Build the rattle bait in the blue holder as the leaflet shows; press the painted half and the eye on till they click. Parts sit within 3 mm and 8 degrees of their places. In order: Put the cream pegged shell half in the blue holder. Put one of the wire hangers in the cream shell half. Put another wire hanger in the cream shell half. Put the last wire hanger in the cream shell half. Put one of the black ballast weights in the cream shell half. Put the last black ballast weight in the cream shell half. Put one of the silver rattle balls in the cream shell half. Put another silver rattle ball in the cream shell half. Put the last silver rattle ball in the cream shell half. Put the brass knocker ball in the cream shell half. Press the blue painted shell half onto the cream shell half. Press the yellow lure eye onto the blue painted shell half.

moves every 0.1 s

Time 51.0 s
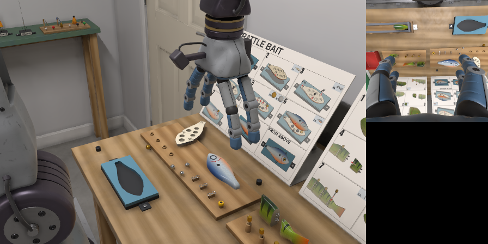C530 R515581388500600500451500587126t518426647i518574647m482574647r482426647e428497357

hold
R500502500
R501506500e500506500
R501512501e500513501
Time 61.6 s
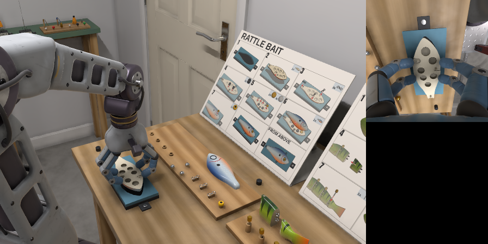C530 R467641424500600500411500455045t518469633i518530631m482530631r482470631e435543343

hold
hold
R500504500500502501500
R500508500499504501500
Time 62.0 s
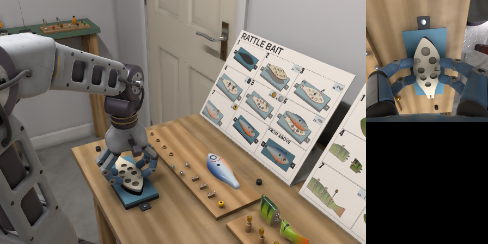C530 R467642424500600500410500456045t518469633i518530631m482530631r482470631e435543343

R500508500
R500506500
hold
Ri500496499r500506498
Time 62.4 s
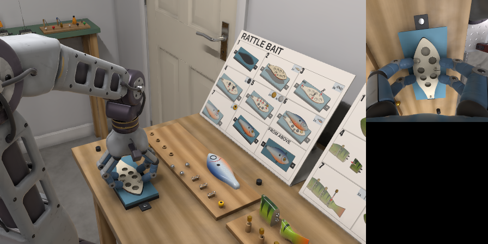C530 R467644424500600499409499458045t518469633i518530631m482530630r482470631e435543345

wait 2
Rt500501499i500498499m500497499r500503499
Rt500501500i500499500m500499500r500501500
Rt500499501i500501500m500501500r500499500
Rt500499502
Rt500498503i500502500m500502500r500498500
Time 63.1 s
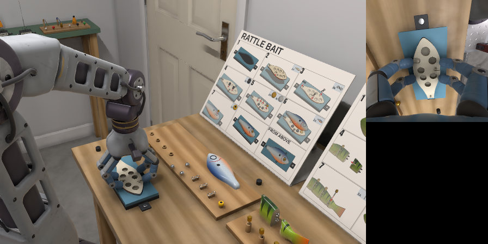C530 R467644424500600499409499458047t518468634i518530631m482530630r482469631e435543345

Rt500499502m500502501r500498501
hold
R500501500t500499500i500501500
R500499500
R500496500
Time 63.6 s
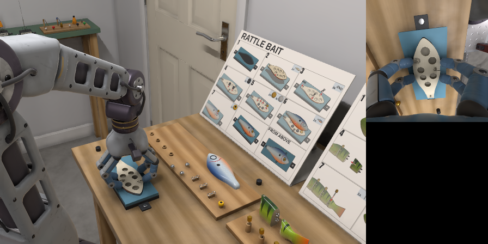C530 R467644424500600499409499458049t518467635i518532631m482532631r482467632e435543345

R500492500i500501501m500501501r500499501
R500489500t500500498i500502502
R500488500m500501501
R500490500
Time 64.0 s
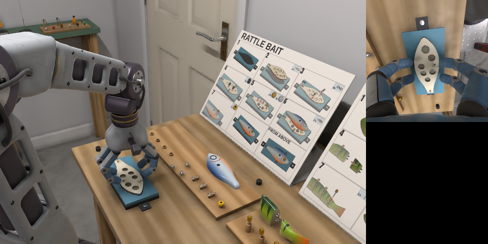C530 R467640424500600499409499458051t518466633i518534632m482533632r482466633e434543343

R500494501
R500497500
hold
R500499500
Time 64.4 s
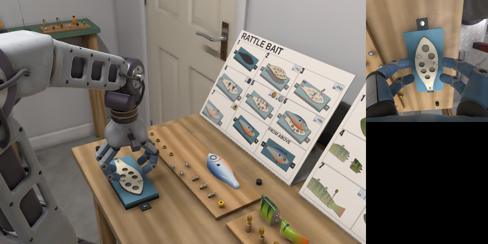C530 R467638424500600499409499458052t518466633i518534633m482533632r482466633e434544342

hold
hold
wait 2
R505491500t500504498i500496498m500496498r500504498
R511482499499499499500t500507498i500492498m500493498r500507498
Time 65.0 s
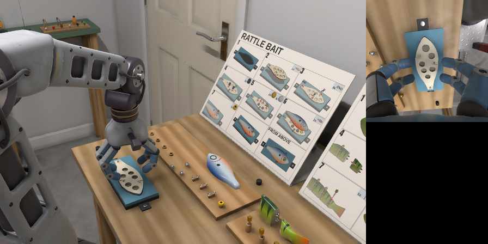C530 R468636424500600499409499458050t518467633i518534632m482533632r482467632e434544342

R526484499498498499500t500510498i500489498m500490498r500510498
R541491498497497498500t500509499i500490499m500494499
R550496498496497498500t500507500i500495500m500495500r500505500
R553498498496497497500t500501500i500499500m500498500r500502500
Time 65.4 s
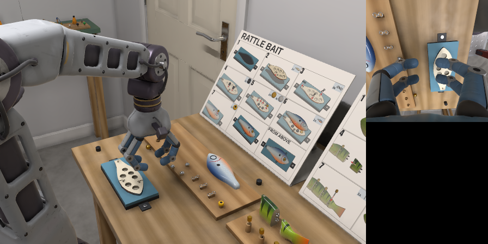C530 R484631423502600495411499455028t518478631i518523631m482524630r482476631e434542350

R555501498496497497500t500499499i500498499m500497499r500502499
R553505497496497497500t500497500i500499500m500499500r500501500
R543514498496497497500t500501500i500498500m500497500r500503500
R530521499497497497500t500501500i500498500m500498500r500502500
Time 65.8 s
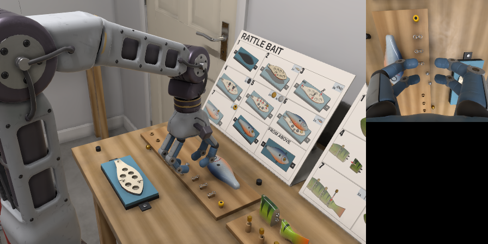C530 R505634422505599490413499451029t518477631i518522630m482522630r482478630e442541362

R515520499t500504498i500494498m500494498r500506498
R504515500t500499500i500500501m500500501r500500501
R500509500499500499500t500502499i500497499m500497499r500503499
R500505500t500500501i500502501m500502501r500498501
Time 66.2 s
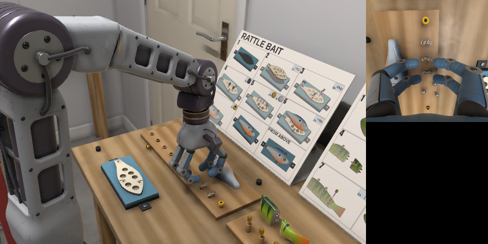C530 R509641422507599488414500450024t518479630i518519630m482519630r482481630e446541366

hold
hold
hold
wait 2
R500505500
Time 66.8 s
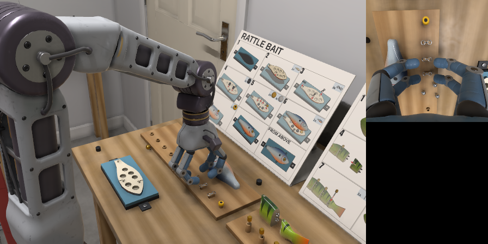C530 R509641422507599488414500450024t518479630i518520630m482520630r482479630e446541366

R500510499
R500508499
R500502500501500499500
hold
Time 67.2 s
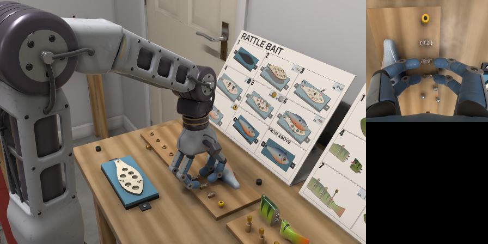C530 R509644422507599488414500450025t518479630i518520630m482520630r482479630e446541367

R500500500500500500500
hold
hold
hold
Rt500504500i500497500m500497500r500503500
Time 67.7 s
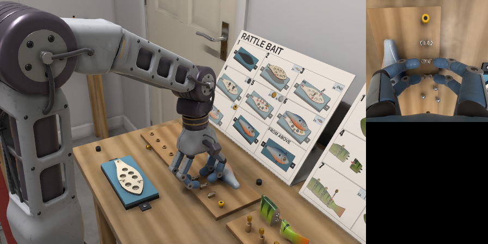C530 R509644422507599488414500450024t518479630i518520630m482520630r482479630e447541367

Rt500506500i500495500m500495500r500505500
hold
Rt500503500i500495500m500495500r500505500
Rt500502500i500495500m500495500r500505500
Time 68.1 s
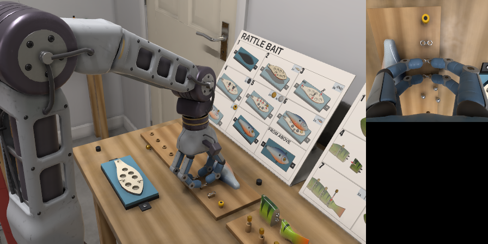C530 R510644422507599488414500450013t518485630i518514630m482516631r482484631e446541367

Rt500502500i500495500m500501500r500501500
R500500500t500503500i500495500m500500499r500500499
Rt500504500i500495500m500500499r500500499
Ri500495500
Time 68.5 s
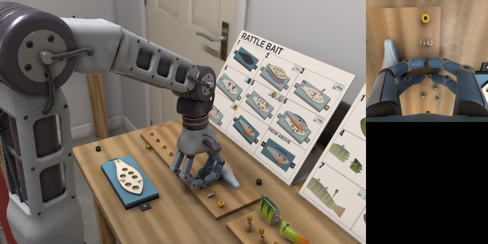C530 R509644422507599488414500450004t518489630i518509631m482517631r482484631e446541367

Rt500504500i500495500
Rt500503500i500496500
Rt500503500
Rt500503500
Rt500504500
Rt500500499i500498498m500498499r500502499
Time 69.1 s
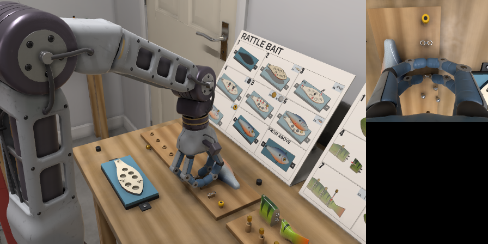C530 R509644422507599488414500450000t518493631i518506632m482517630r482484631e446541367

Rt500500498i500496497m500497498r500504498
Rt500500498m500497499
Rt500502499i500495498m500496499
Rt500502499
hold
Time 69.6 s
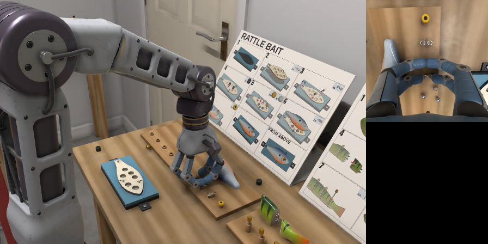C530 R509644422507599488414500450000t518492630i518504630m482517631r482484630e446541367

hold
hold
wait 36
R500496500
R499490500
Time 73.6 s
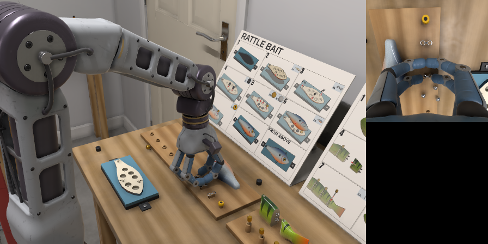C530 R509642422507599488414500450000t518492630i518504631m482517631r482484630e446541367

R493486499500501500500
R482485498500503500500
R471488497500505500500
R461494494500506500500
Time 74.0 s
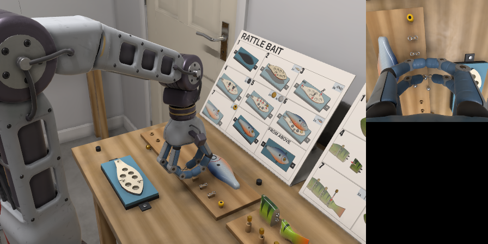C530 R500637421507599488411501455000t518492630i518504631m482517631r482484630e441541361

R456498494500507500500
R454500494500507501500
R458502494500506501500
R465505495500505501500
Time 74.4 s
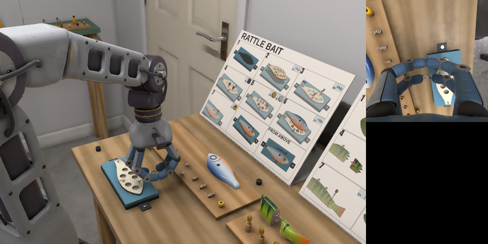C530 R481637418506599487407501463000t518492630i518504631m482517631r482484630e435542349

R476508497500504501500
R488510499
R496509500500501501500
R499506500
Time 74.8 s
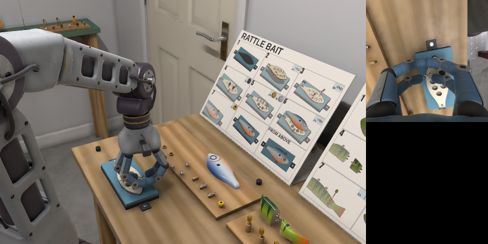C530 R476641418505599487406501466000t518492630i518504631m482517631r482484630e435543347

hold
hold
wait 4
R500502500500501500500
R500504500500502500500
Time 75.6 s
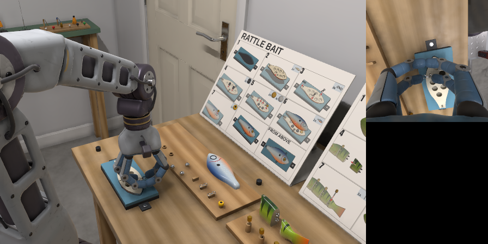C530 R476642418505599487406500467000t518492630i518504631m482517631r482484630e435543347

R501504500
R501503500
hold
hold
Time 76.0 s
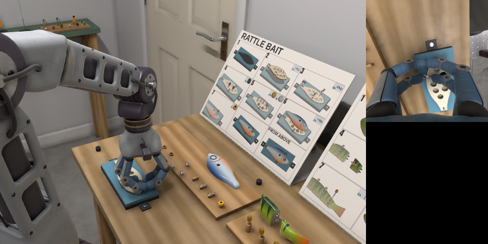C530 R477643417505599487405500468000t518492630i518504631m482517631r482484630e435542348

hold
Rt500501499i500498498m500497498r500503499
Rt500496500i500506500m500500499r500500499
Rt500490501i500513500m500503499r500497500
Rt500488502i500515500m500504500r500496500
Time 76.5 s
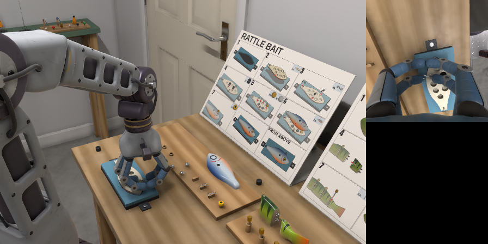C530 R477643418505599487405500468005t518488631i518509630m482517630r482483630e435542348

Rt500492500
hold
hold
hold
Ri500501500
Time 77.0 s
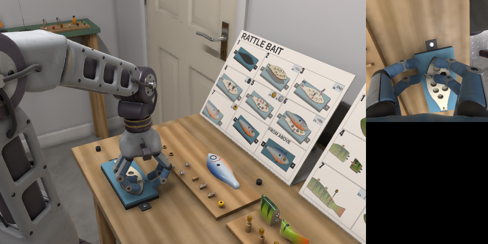C530 R477643418505599487405500468024t518480631i518520630m482520631r482480631e435542348

hold
R501495500
R503487499500499500500
R512483499499497500500
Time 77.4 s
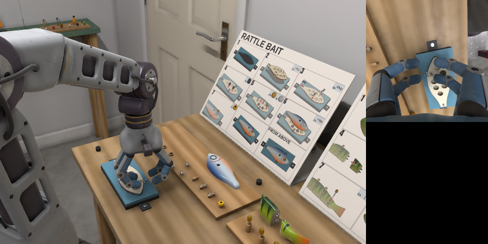C530 R478639417505599487406500467025t518480631i518521630m482520631r482480631e435543347

R526485499498496499500
R538490498498495499500
R545495497498494499500
R548499496497493499500
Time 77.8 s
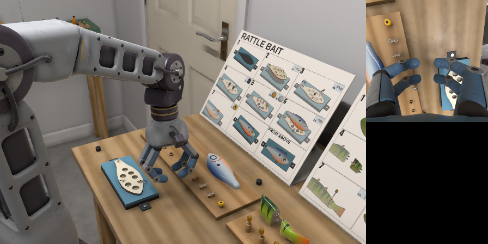C530 R495636416507599485409500459025t518480631i518521630m482520631r482480631e436542354

R547501496497493498500
R542504496498493498500
R536507497498494498500
R525509498499496499500
